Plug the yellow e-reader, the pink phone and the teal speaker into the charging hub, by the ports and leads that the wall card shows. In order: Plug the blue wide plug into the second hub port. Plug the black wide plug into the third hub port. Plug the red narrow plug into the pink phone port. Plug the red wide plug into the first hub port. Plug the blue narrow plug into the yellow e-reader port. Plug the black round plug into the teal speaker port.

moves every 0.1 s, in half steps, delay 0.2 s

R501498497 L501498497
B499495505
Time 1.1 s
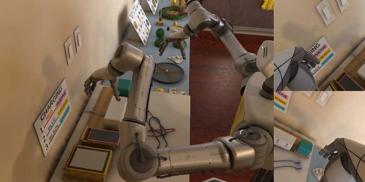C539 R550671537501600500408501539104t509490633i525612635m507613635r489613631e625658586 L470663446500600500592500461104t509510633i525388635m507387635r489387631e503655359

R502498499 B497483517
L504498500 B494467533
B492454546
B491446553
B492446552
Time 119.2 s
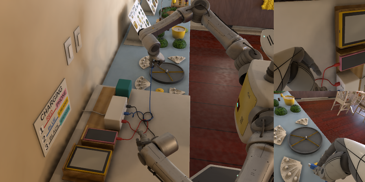C539 R524713573462591516584526548000t519552632i516571636m507549567r489547560e589632591 L506717437465517592504402520017t515472634i516426636m507453580r489456571e564667325

R476502388477484517500t503519491i503478493e471500477 L494480436
R476506388479486516500t504521489i504476492e464504472 L495482442500500500500
R478506388480486514500t504523487i505474490e460508471 L499488453500500498500
R478506388482488514500t504523487e455510466 L501492463500502498500
R478508388482488514500t504523488i504473490e454512462 L502498479500502498500
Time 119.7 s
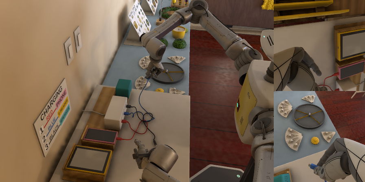C539 R517713544447585493571548551000t519553632i516570636m507549567r489547560e585632587 L503712420465519592503402521017t515472634i516426636m507453580r489456571e577662318

R479512390482488514500t504522488e454514460
R477510390482488512500e453514458
R476508389482488512500
R478508386484488513500
R480508386484488513500
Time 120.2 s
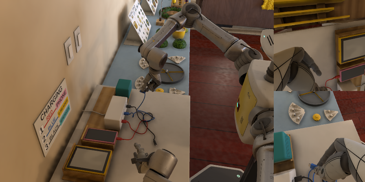C539 R511715515440576476560563550000t519554632i516571636m507549567r489547560e573634578 L503712416467519592502402521017t515472634i516426636m507453580r489456571e581660316

R478510386484488513500
R476514388484488513500
R477518390484488513500e457524437
R477518390482488514500e461524438
R475516391482488514500
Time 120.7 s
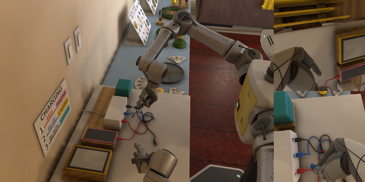C539 R504717486436566460547575547000t519554632i516571636m507549567r489547560e561638564 L503712416467519592502402521017t515472634i516426636m507453580r489456571e581660316

R477516390482488514500
R477518390482488514500
R477522392481486516500
R477524394479486516500
R475524395477484519500
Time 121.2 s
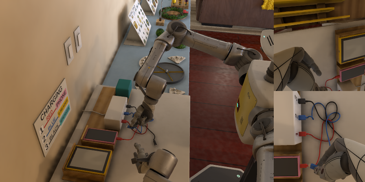C539 R497721457434551445534585539000t519554632i516571636m507549567r489547560e552645548 L503712416467519592502402521017t515472634i516426636m507453580r489456571e581660316

R476526399476484521500e482552449
R475526405474482521500e485556454
R479530423476482521500
R480532441477484519500t502520490i506471489
R484536458483488516500t502520490
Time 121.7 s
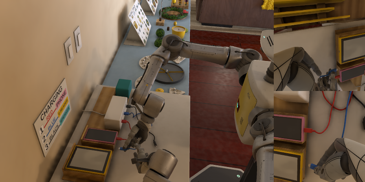C539 R490727430437528428514596525000t519554632i516571636m507549567r489547560e546658534 L503712416467519592502402521017t515472634i516426636m507453580r489456571e581660316

R484536471488492511500t502520490i502471488
R484540483493496505500t502519490i489477490
R485538495t501518491i488480491
R494526501t502518490i495475489
R498508502t501517492i499477491
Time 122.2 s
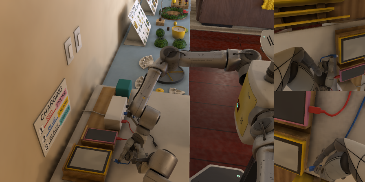C539 R485736421441514420504599514000t519554632i524568636m507549567r489547560e545671529 L503712416467519592502402521017t515472634i516426636m507453580r489456571e581660316

R502500502t500510496i500484495
Rt500507497i499488496
Rt500508497
Rt501509497i502487496
Rt501510496 L503498504
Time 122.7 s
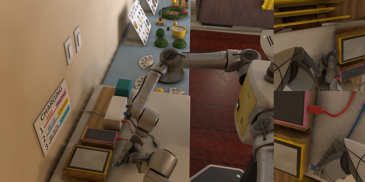C539 R485738421441513420503599514000t519550633i516568635m507549567r489547560e545674528 L503712416467519592502402521017t515472634i516426636m507453580r489456571e581660316

Rt501510496 L503498506
Rt501511496
Rt501511496
Rt501511496
Rt501511496
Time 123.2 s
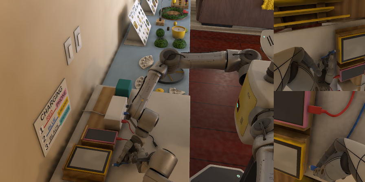C539 R485738421441513420503599514000t518549634i517568636m507549567r489547560e545674528 L503712416467519592502402521017t515472634i516426636m507453580r489456571e580660316

Rt501511496
Rt501511496
Rt501511496
Rt501511496
Rt501511496
Rt501511496
Rt501511496
Rt501511496
Rt501511496
Rt501511496
Rt501511496
Rt501511496
Rt501511496
Rt501511496
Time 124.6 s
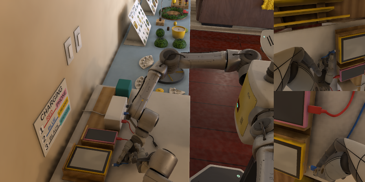C539 R485738421441513420503599514000t518549634i517568636m507549567r489547560e545674528 L503712416467519592502402521017t515472634i516426636m507453580r489456571e580660316

Rt501511496
Rt501511496
R502500502499506506500t501511496
R500502502496514513500t501511496
R500502500495518515500t501513495i502486495
R500502500495518515500t501516493i502483494
R498502500495518515500t502518492i503480493
R498502500495518515500t502521491i504478492
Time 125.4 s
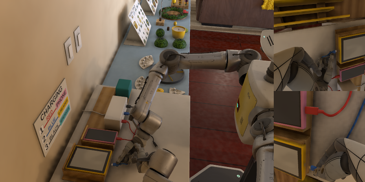C539 R484739421435508425498599512000t518549634i517568635m507549567r489547560e545675527 L503712416467519592502402521017t515472634i516426636m507453580r489456571e580660316

R500500500t502523489i504475490
R502498502499506504500t503526488i505473489
Rt502522490i504477491
Rt501513495i500484495
Rt501509496i491488496
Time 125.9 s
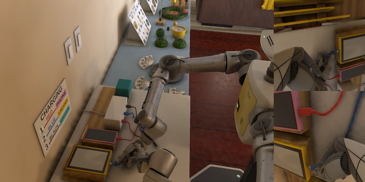C539 R483739422427499432489599510000t519550634i519568636m507549567r489547560e546682526 L503712416467519592502402521017t515472634i516426636m507453580r489456571e580660316

Rt501510496
Rt501511496
Rt501511496
Rt501511496
Rt501511496
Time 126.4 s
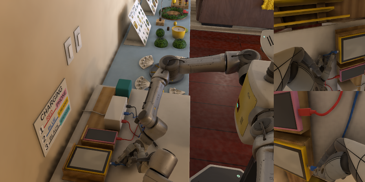C539 R483739422426499432489599510000t518549634i517568636m507549567r489547560e546683526 L503712416467519592502402521017t515472634i516426636m507453580r489456571e580660316

Rt501511496
Rt501512496
Rt501512496
Rt501512496
Rt501512495
Rt501512495i502486496
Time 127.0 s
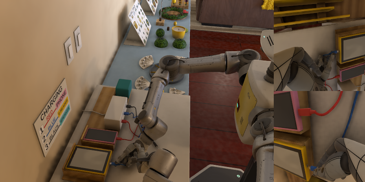C539 R483739422426499432489599510000t518549634i517568636m507549567r489547560e546683526 L503712416467519592502402521017t515472634i516426636m507453580r489456571e580660316

Rt501512495
Rt501512496
Rt501512496
Rt501512496
Rt501512495
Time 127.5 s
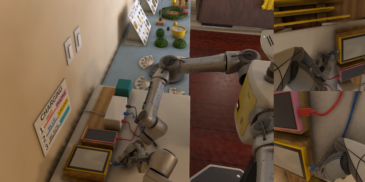C539 R483739422426499432489599510000t518549634i517568636m507549567r489547560e546683526 L503712416467519592502402521017t515472634i516426636m507453580r489456571e580660316

Rt501512495
Rt501512495
Rt501512496
Rt501512496
Rt501512496
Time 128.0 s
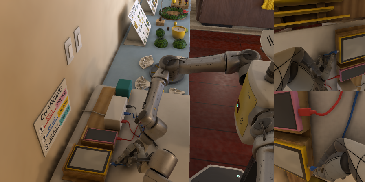C539 R483739422426499432489599510000t518549634i517568636m507549567r489547560e546683526 L503712416467519592502402521017t515472634i516426636m507453580r489456571e580660316

Rt501512495
Rt501512495
Rt501512495
Rt501512495
Rt501512496
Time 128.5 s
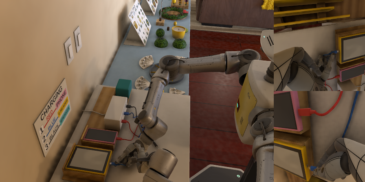C539 R483739422426499432489599510000t518549634i517568636m507549567r489547560e546683526 L503712416467519592502402521017t515472634i516426636m507453580r489456571e580660316

Rt501512496
Rt501512496
Rt501512495
Rt501512495
Rt501512495
Rt501512495
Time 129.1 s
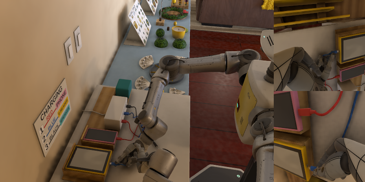C539 R483739422426499432489599510000t518549634i517568636m507549567r489547560e546683526 L503712416467519592502402521017t515472634i516426636m507453580r489456571e580660316

Rt501512496
Rt501512496
Rt501512496
Rt501512495
Rt501512495
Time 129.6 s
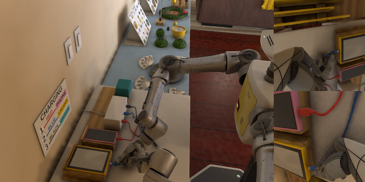C539 R483739422426499432489599510000t518549634i517568636m507549567r489547560e546683526 L503712416467519592502402521017t515472634i516426636m507453580r489456571e580660316

Rt501512495
Rt501512495
Rt501512496
Rt501512496
Rt501512496
Rt501512495
